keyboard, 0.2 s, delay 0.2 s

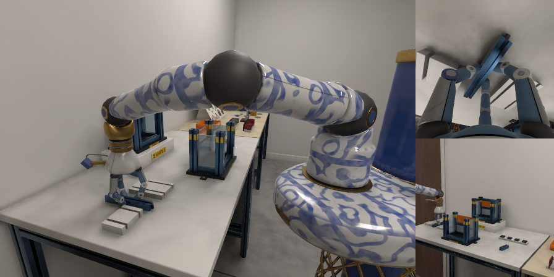R -229 336 536, -1 100 1, 31 0 95, 28, tips 0 -18 148, 20 13 148, -20 13 147. Base. Camera 355, 0 28 96, 100 -1 0

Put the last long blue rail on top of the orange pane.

> d1 r28 w1 x15
